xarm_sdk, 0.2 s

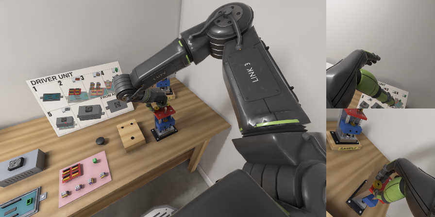R 466 -208 181, 4 -12 -99, 27 -96 13, 21, tips 15 28 124, 24 65 126, 6 64 126, -10 40 66, -21 39 59. L 397 194 608, 65 -64 -41, -76 -54 -37, 96, tips 15 12 123, 21 -106 124, 4 -106 125, -13 -107 122, -28 -104 102. Base. Head -29 45. Camera 94 -38 584, 62 -34 -71, -48 -88 0
right.set_servo_cartesian([465.7, -207.5, 180.8, 172.8, -0.1, 15.5])
right.set_gripper_position(190)
right.move_thumb(14.7, 28.1, 124.4)
right.move_index(23.5, 64.6, 125.7)
right.move_middle(5.9, 64.5, 125.8)
right.move_ring(-9.9, 40.0, 66.0)
right.move_little(-21.5, 39.4, 59.2)
left.set_servo_cartesian([397.4, 193.5, 607.8, -138.2, -56.4, -91.5])
left.set_gripper_position(850)
left.move_thumb(15.0, 12.0, 123.1)
left.move_index(21.1, -105.7, 124.2)
left.move_middle(4.0, -106.2, 125.3)
left.move_ring(-12.6, -106.9, 121.5)
left.move_little(-28.2, -104.4, 102.2)
base.move(0.0, 0.0, 0.0)
head.move(-28.6, 45.1)

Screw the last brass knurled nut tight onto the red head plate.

right.set_servo_cartesian([466.3, -207.9, 177.9, 172.8, -0.1, 22.0])
right.set_gripper_position(41)
right.move_thumb(14.7, 32.1, 124.4)
right.move_index(23.5, 59.6, 125.7)
right.move_middle(6.0, 59.5, 125.8)
right.move_ring(-10.0, 39.9, 65.7)
right.move_little(-21.2, 39.4, 58.7)
left.set_servo_cartesian([397.7, 193.5, 607.8, -138.2, -56.4, -91.4])
base.move(0.1, -0.1, 0.0)
